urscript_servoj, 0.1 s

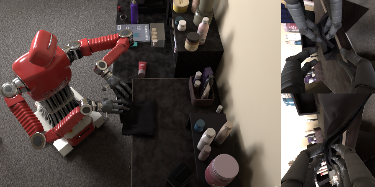R joints 91 10 -58 98 -135 53 32, 671 180 69, 54 77 -32, -29 -19 -94, 0, tips 18 -8 148, 18 8 148, -18 9 147, -18 -7 147. L joints 120 61 -85 138 -141 84 -99, 618 237 69, 91 4 -42, -42 -1 -91, 60, tips 18 38 147, 18 -38 147, -18 -38 147, -18 38 147. Torso joints 137. Camera 1248 -284 1300, -39 40 -83, 72 70 0
servoj([1.5955, 0.1787, -1.0157, 1.7069, -2.3541, 0.9179, 0.5599]) # right
rq_move(254) # right
set_thumb([0.018, -0.008, 0.148]) # right
set_index([0.018, 0.008, 0.148]) # right
set_middle([-0.018, 0.009, 0.147]) # right
set_ring([-0.018, -0.007, 0.147]) # right
servoj([2.0976, 1.0711, -1.4827, 2.4159, -2.4684, 1.4612, -1.7342]) # left
rq_move(133) # left
set_thumb([0.018, 0.038, 0.147]) # left
set_index([0.018, -0.038, 0.147]) # left
set_middle([-0.018, -0.038, 0.147]) # left
set_ring([-0.018, 0.038, 0.147]) # left
set_torso([0.137])

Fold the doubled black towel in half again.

servoj([1.6155, 0.1605, -1.0005, 1.6833, -2.3093, 0.9707, 0.6207]) # right
rq_move(255) # right
set_thumb([0.018, 0.020, 0.131]) # right
set_index([0.018, -0.031, 0.122]) # right
set_middle([-0.018, -0.028, 0.123]) # right
set_ring([-0.018, 0.030, 0.122]) # right
servoj([2.1033, 1.0474, -1.4791, 2.4120, -2.4777, 1.5035, -1.7055]) # left
rq_move(130) # left
set_thumb([0.018, 0.039, 0.147]) # left
set_index([0.018, -0.039, 0.147]) # left
set_ring([-0.018, 0.039, 0.147]) # left
set_torso([0.135])
